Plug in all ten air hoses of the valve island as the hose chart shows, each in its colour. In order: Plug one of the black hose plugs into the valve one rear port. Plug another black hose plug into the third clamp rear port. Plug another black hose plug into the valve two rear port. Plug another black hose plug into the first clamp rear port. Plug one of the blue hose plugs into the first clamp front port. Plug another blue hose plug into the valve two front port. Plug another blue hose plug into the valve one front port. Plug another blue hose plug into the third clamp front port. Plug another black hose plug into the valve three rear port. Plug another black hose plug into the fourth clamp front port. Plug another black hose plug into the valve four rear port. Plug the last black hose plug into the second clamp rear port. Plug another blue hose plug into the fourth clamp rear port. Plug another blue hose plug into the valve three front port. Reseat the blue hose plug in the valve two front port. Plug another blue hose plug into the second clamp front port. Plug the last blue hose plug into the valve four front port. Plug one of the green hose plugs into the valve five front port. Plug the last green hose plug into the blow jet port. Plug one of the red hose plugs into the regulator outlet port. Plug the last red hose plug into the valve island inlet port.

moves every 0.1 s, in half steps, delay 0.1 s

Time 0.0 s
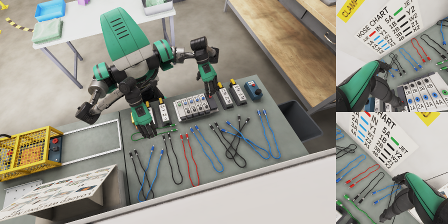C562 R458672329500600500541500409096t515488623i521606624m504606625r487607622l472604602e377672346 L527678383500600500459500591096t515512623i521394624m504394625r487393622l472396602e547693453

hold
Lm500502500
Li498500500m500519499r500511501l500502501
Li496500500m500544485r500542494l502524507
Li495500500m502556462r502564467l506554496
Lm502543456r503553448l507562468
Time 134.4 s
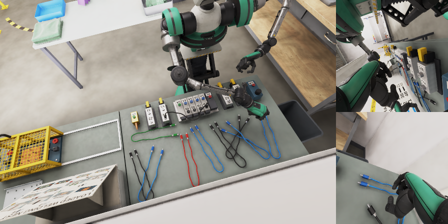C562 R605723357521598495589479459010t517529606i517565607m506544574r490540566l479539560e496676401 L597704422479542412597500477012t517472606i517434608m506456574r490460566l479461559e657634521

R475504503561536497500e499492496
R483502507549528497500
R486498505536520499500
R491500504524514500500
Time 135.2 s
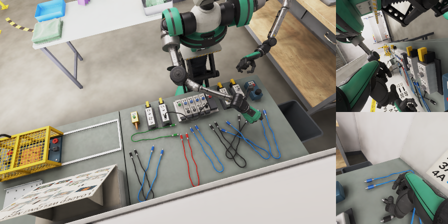C562 R601723360526592530576500434010t517529606i517565607m506544574r490540566l479539560e495676401 L597704422479542412597500477012t517472606i517434608m506456574r490460566l479461559e657634521

hold
R500510500498500501500
R500524500
R499540503
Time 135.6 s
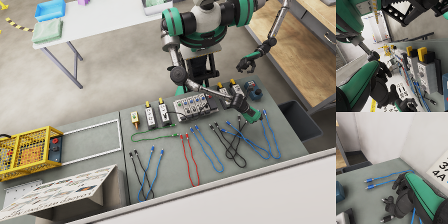C562 R601725360525592529576500435010t517529606i517565607m506544574r490540566l479539560e496676401 L597704422479542412597500477012t517472606i517434608m506456574r490460566l479461559e657634521

R501546504
R499552503
R499550503e510514508
R498546501
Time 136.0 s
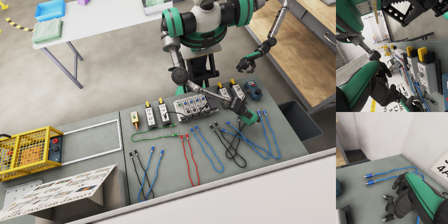C562 R601735360525592530576500435010t517529606i517565607m506544574r490540566l479539560e497680403 L597704422479542412597500477012t517472606i517434608m506456574r490460566l479461559e657634521

R500538500498498501500
R500530500
R500518500
R499508498
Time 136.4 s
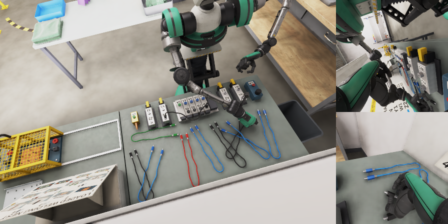C562 R601742360525592529576500435010t517529606i517565607m506544574r490540566l479539560e499682405 L597704422479542412597500477012t517472606i517434608m506456574r490460566l479461559e657634521

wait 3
R501500502
R500502500
R498506501
R498508501
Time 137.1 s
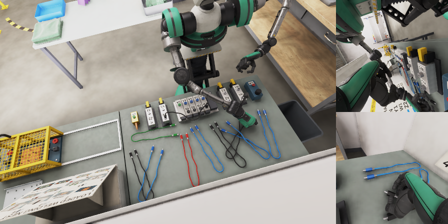C562 R601742360525593529576500435010t517529606i517565607m506544574r490540566l479539560e500683405 L597704422479542412597500477012t517472606i517434608m506456574r490460566l479461559e657634521

R500508500
R500508500501502497500
R500508500
R499510498
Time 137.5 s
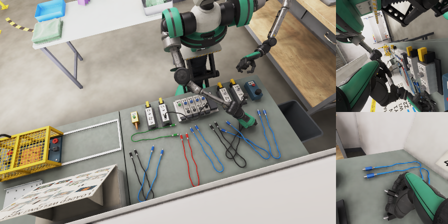C562 R601744360526592529576500435010t517529606i517565607m506544574r490540566l479539560e500684406 L597704422479542412597500477012t517472606i517434608m506456574r490460566l479461559e657634521

R502508499
R502508499
R500506500
hold
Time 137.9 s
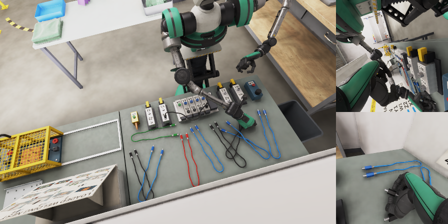C562 R601746360526592529576499435011t518529606i517565607m506544574r490540566l479539560e501684406 L597704422479542412597500477012t517472606i517434608m506456574r490460566l479461559e657634521

R498504501
R500504500
R500500500
hold
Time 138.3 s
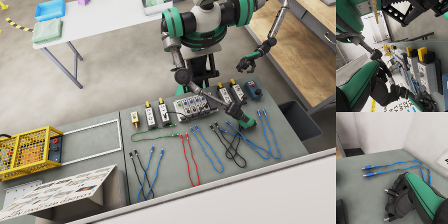C562 R601746360526592529576499435010t518529606i517565607m506544574r490540566l479539560e501684406 L597704422479542412597500477012t517472606i517434608m506456574r490460566l479461559e657634521

hold
Rt499499501
hold
hold
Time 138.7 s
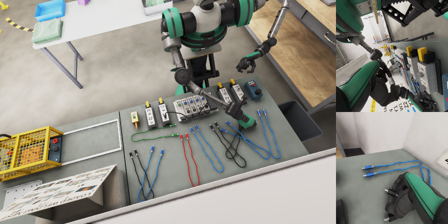C562 R601746360526592529576499435010t518529606i517565607m506544574r490540566l479539560e501684406 L597704422479542412597500477012t517472606i517434608m506456574r490460566l479461559e657634521

hold
Rt499500501
Rt500505500i501496500
hold
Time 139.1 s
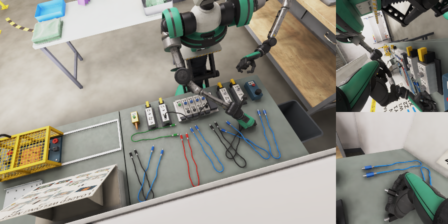C562 R601746360526592529576499435010t518530607i518565607m506544574r490540566l479539560e501684406 L597704422479542412597500477012t517472606i517434608m506456574r490460566l479461559e657634521

Ri500496501
Ri500496500
Rt500497500i500499500
Rt500504497i501494496m500500498r500500498l500500499
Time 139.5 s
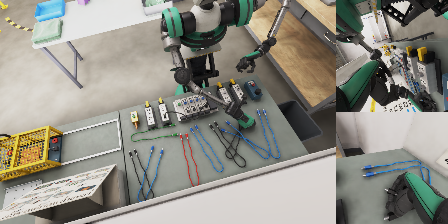C562 R601746360526592529576499435004t518533606i518561608m506544574r490540566l479539560e501684406 L597704422479542412597500477012t517472606i517434608m506456574r490460566l479461559e657634521

Rt501511494i502488493m500500497r500500497l501500497
Rt502515492i503486492m500500497
Rt501511495i502490495m500500497r500500497
Rt501507497i501492497m500500497r500500497l501500497
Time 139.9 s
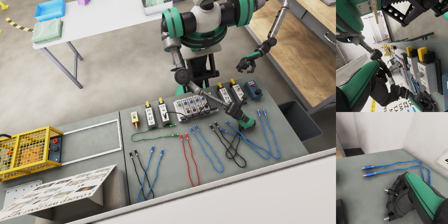C562 R601746360526592529576499435002t518535605i521559607m506544571r490540563l479539557e501684406 L597704422479542412597500477012t517472606i517434608m506456574r490460566l479461559e657634521

Rt500505499i498494498m500500497
Rm500500497r500500497
Rm500500497r500501497l500500498
R500496500t501508497i502491496m500500497l500500498
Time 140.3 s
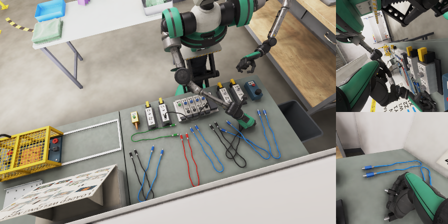C562 R601746360526592529576499435002t518534606i518559607m506544567r490540560l479539554e501684406 L597704422479542412597500477012t517472606i517434608m506456574r490460566l479461559e657634521

R500478500t501510495i502490494m500500497r500501497
R500458500497498499500t501507497i501492496m500500497l500501498
R498442504487492502500t501505497i501494496m500501498r500501498
R492438510478488503500i501494497
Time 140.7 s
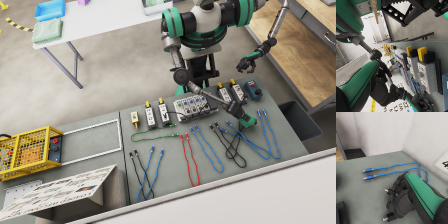C562 R601739360525593526577497436002t518534606i518559607m506544563r490541557l479540552e498682404 L597704422479542412597500477012t517472606i517434608m506456574r490460566l479461559e657634521

R484438516472484502500r499501499l500501499
R478444520471484501500t501508497i502492496r499501499
R471450525471482503500t501509496i502490495l500501500
R467454530471482503500t501511495i502488493r500501500
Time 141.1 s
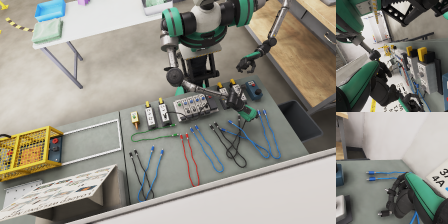C562 R597728363522597509583487446002t518534605i519559607m506545563r490542556l478541551e487678401 L597704422479542412597500477012t517472606i517434608m506456574r490460566l479461559e657634521

R464460532471482503500t501513494i502487492r500501500e441478492
R462464533472484502500t501514492i503486491
R463468531472484502500
R463474531471484503500t502516492i503484491
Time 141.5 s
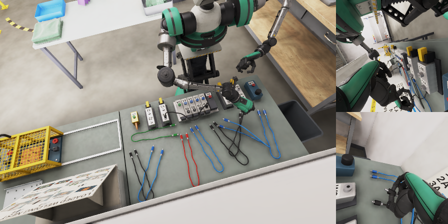C562 R589720369520598492589478460002t518535605i519559607m506545563r490543556l478541551e475675400 L597704422479542412597500477012t517472606i517434608m506456574r490460566l479461559e657634521

R466476528471482503500
R467478530471482503500
R467480530471484503500t502515493
R465482530471484503500t501511495i501487492m500501499
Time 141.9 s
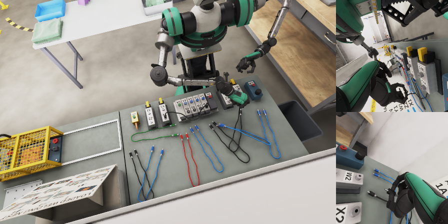C562 R582716374520594473593473476001t518535606i519558608m506545563r490543556l478541551e465674402 L597704422479542412597500477012t517472606i517434608m506456574r490460566l479461559e657634521

R465482530472484502500t502512494i502486491
R465484530472484502500t502514492i501485489
R463486531471484503500t502516491i499485489
R462488529471482503500
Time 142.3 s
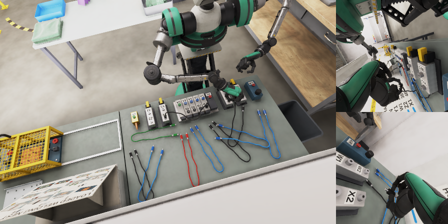C562 R575712379523588457595471492002t518534607i519558608m506546562r490543556l478541551e456673404 L597704422479542412597500477012t517472606i517434608m506456574r490460566l479461559e657634521

R462488529470482502500t502517490
R459488529470484502500
R458492527471484503500
R457494525471484503500
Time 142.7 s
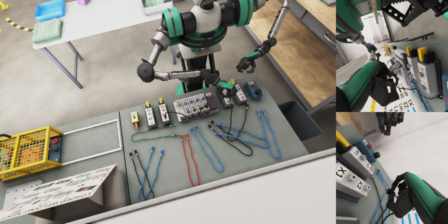C562 R567710384528577443596473509002t518534607i520558608m506546562r490543556l478541551e446672409 L597704422479542412597500477012t517472606i517434608m506456574r490460566l479461559e657634521

R456496521471484503500
R455498519471484503500
R454500515471484503500
R451502514470484502500t502516491
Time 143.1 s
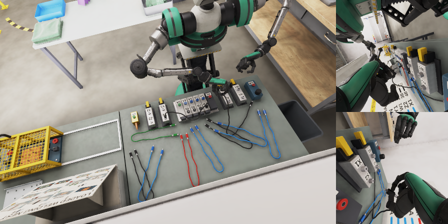C562 R558709388533565431594478525002t518534607i520558608m506546562r490543556l478541551e436670416 L597704422479542412597500477012t517472606i517434608m506456574r490460566l479461559e657634521

R445506512470484502500t502515492i501486491
R441508509470484502500t501510495i500491494r500501499l500501499
R439510506471484503500t501508496i500493495
R439512503472484502500t502510495i501491495
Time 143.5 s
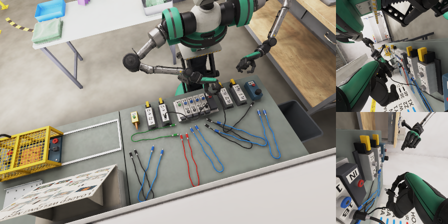C562 R547709389541550424591486540003t518534607i519558608m506546562r490544555l478542550e425667427 L597704422479542412597500477012t517472606i517434608m506456574r490460566l479461559e657634521

R446512499475486503500t502512494i502490494
R452514494480488502500t501513493i502489493
R460512491481490501500t500508496i500493496
R469512490486492500500t500509495i500492495
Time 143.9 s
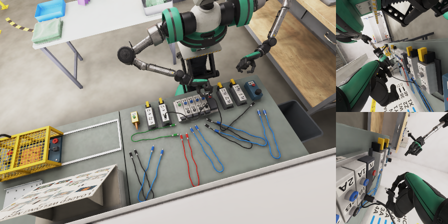C562 R537711388548538421587494549003t519534607i520558608m506546562r490544555l478542550e418665438 L597704422479542412597500477012t517472606i517434608m506456574r490460566l479461559e657634521

R476510487491496501500t501511494i501490494
R481508484493496500500t501510495i502492496
R477508482t500508495i501493496e497540541
R473512482496498501500
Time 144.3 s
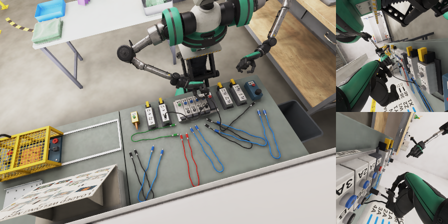C562 R533713386550534421585497553003t519534607i519558608m506546562r490544555l478542550e417671445 L597704422479542412597500477012t517472606i517434608m506456574r490460566l479461559e657634521

R473514475494500502500
R478520464491498501500i501493497r500499500l501499501
R484526460
R494524467497500499500
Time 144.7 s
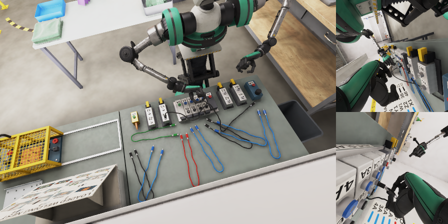C562 R528718379551532420584500554003t519533607i518558608m506546562r490543556l478542551e418679451 L597703422479542412597500477012t517472606i517434608m506456574r490460566l479461559e657634521

R502516479
hold
R501502497
hold
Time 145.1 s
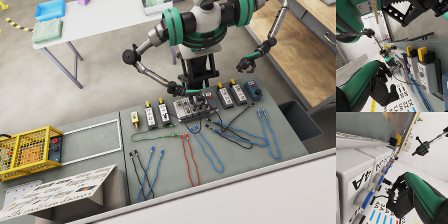C562 R529720377551531420585500553003t518534606i518558608m506546562r490543556l478541551e420682450 L597704422479542412597500477012t517472606i517434608m506456574r490460566l479461559e657634521

hold
hold
hold
hold
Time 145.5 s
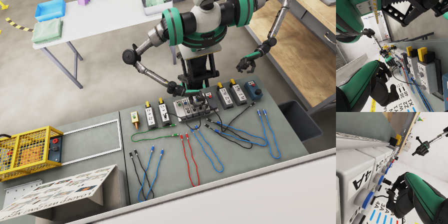C562 R529720377551531420585500553003t518534606i518558608m506546562r490543556l478541551e420682450 L597704422479542412597500477012t517472606i517434608m506456574r490460566l479461559e657634521

hold
hold
hold
hold
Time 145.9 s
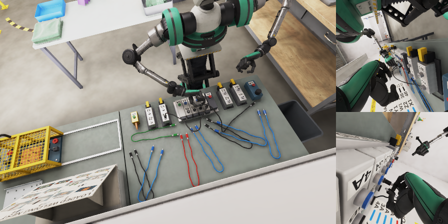C562 R529720377551531420585500553003t518534606i518559608m506546562r490543556l478541551e420682450 L597704422479542412597500477012t517472606i517434608m506456574r490460566l479461559e657634521

hold
Rt501507498i502492495
hold
hold
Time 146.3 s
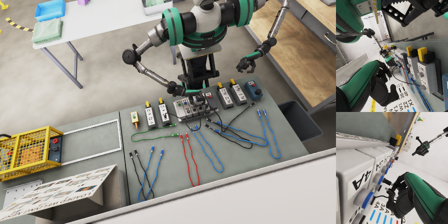C562 R529720377551531420585500553002t519535606i519559608m506546562r490543556l478541551e420682450 L597704422479542412597500477012t517472606i517434608m506456574r490460566l479461559e657634521

hold
hold
hold
hold
hold
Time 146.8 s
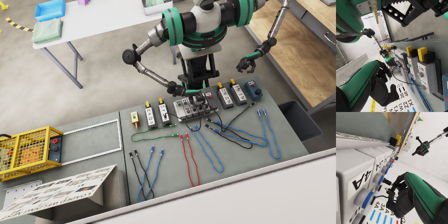C562 R529720377551531420585500553002t519535606i519559608m506546562r490543556l478541551e420682450 L597704422479542412597500477012t517472606i517434608m506456574r490460566l479461559e657634521

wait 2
R502500499
R502502496
R503504493
R503506493
R503506493
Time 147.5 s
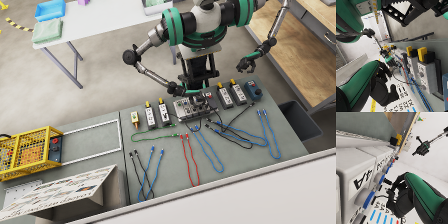C562 R529720376551531420585500553002t519535606i519559608m506546562r490543556l478541551e420684450 L597704422479542412597500477012t517472606i517434608m506456574r490460566l479461559e657634521

R503506493
R502504492
R503504493
R501504494
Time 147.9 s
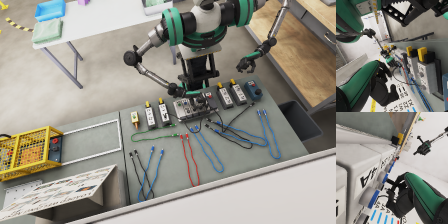C562 R530721374551531420585500553002t519535606i519559608m506546562r490543556l478541551e421685449 L597704422479542412597500477012t517472606i517434608m506456574r490460566l479461559e657634521

hold
R501500497
hold
hold
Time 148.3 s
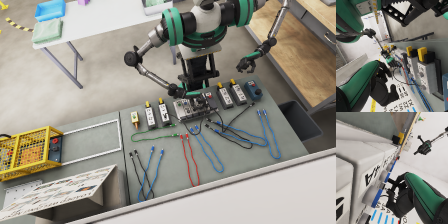C562 R530722374551531420585500553002t519535606i519559608m506546562r490543556l478541551e422685449 L597704422479542412597500477012t517472606i517434608m506456574r490460566l479461559e657634521

hold
Rt500506498i501491494
hold
hold
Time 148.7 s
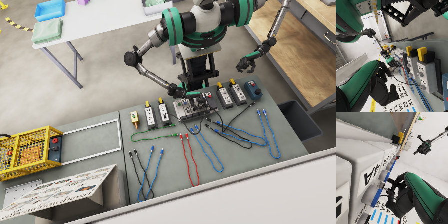C562 R530722374551531420585500553002t519534607i518558608m506546562r490543556l478541551e422685449 L597704422479542412597500477012t517472606i517434608m506456574r490460566l479461559e657634521

hold
hold
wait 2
R499500503
R501502504
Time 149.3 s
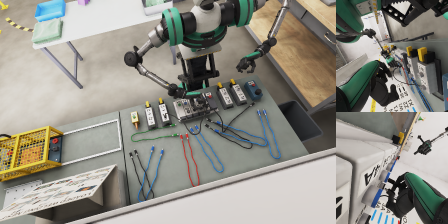C562 R530722374551531420585500553003t519534607i518558608m506546562r490543556l478541551e422685449 L597704422479542412597500477012t517472606i517434608m506456574r490460566l479461559e657634521

R501502504
R499502503
R498502501
R499504503
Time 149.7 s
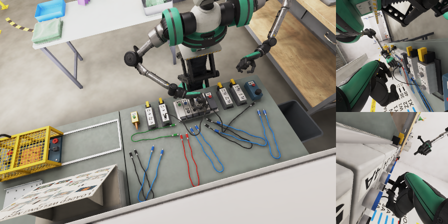C562 R530722374551531420585500553003t519534607i518558608m506546562r490543556l478541551e422686449 L597704422479542412597500477012t517472606i517434608m506456574r490460566l479461559e657634521

R499504503
R498504501
R498504501
hold
